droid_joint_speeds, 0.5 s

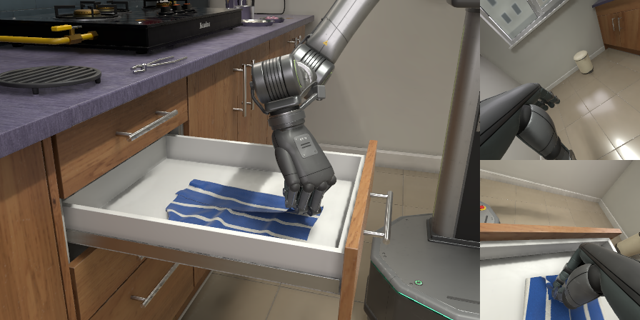R joints 13 31 91 49 -93 -42, 523 -414 599, -27 -17 -95, 59 75 -30, 0, tips 16 42 148, 21 56 148, 7 52 87, -12 48 77, -25 47 69. L joints 45 19 103 16 -109 16, 729 265 913, 0 0 -100, -100 0 0, 114, tips 18 13 147, 25 -124 148, 5 -125 149, -15 -125 145, -33 -123 122. Torso joints 624. Camera 1328 -280 998, -89 -29 -35, -31 95 1

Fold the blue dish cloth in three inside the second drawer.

[0.01, -0.03, 0.00, -0.03, -0.01, 0.01, 1.00, 0.000, 0.000, 0.000, 0.000, 0.000, 0.000, 0.000, 0.000, 0.000, 0.000, 0.000, 0.000, 0.000, 0.000, 0.000, 0.00, 0.00, 0.00, 0.00, 0.00, 0.00, 0.00, 0.000, 0.000, 0.000, 0.000, 0.000, 0.000, 0.000, 0.000, 0.000, 0.000, 0.000, 0.000, 0.000, 0.000, 0.000, 0.000]
